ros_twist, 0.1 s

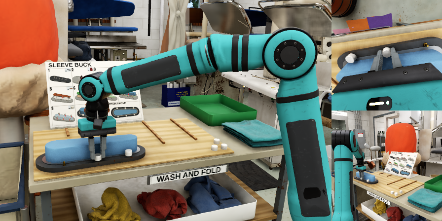R 705 236 48, 0 0 -100, 43 90 0, 23. Base. Camera -36 863 490, 58 -76 -29, -79 -61 4

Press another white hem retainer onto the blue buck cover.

twist: {linear: {x: 0.000, y: 0.000, z: 0.000}, angular: {x: 0.00, y: 0.00, z: 0.00}}
gripper: {position: 0.038}
cmd_vel: {linear: {x: 0.000, y: 0.000}, angular: {z: 0.00}}
